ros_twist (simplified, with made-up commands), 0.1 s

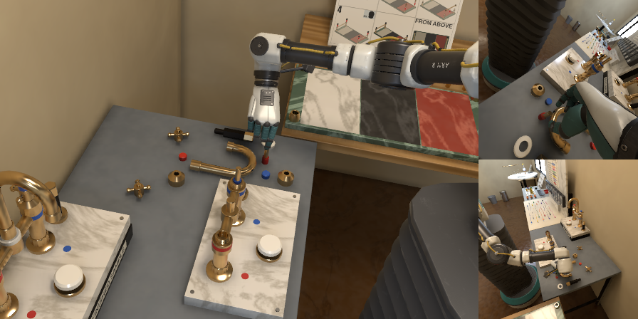R 306 -544 82, 0 0 -100, 9 100 0, 19, tips 15 23 125, 15 71 126, 6 44 74, -10 40 66, -21 39 59. Base. Camera 531 430 938, -12 -72 -69, -99 8 8

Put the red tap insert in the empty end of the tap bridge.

twist: {linear: {x: 0.000, y: 0.000, z: 0.000}, angular: {x: 0.00, y: 0.00, z: 0.00}}
gripper: {position: 0.020}
thumb: {thumb_x: 0.000, thumb_y: 0.000, thumb_z: 0.000}
index: {index_x: 0.000, index_y: 0.000, index_z: 0.000}
middle: {middle_x: 0.000, middle_y: 0.000, middle_z: 0.000}
ring: {ring_x: 0.000, ring_y: 0.000, ring_z: 0.000}
little: {little_x: 0.000, little_y: 0.000, little_z: 0.000}
cmd_vel: {linear: {x: 0.000, y: 0.000}, angular: {z: 0.00}}
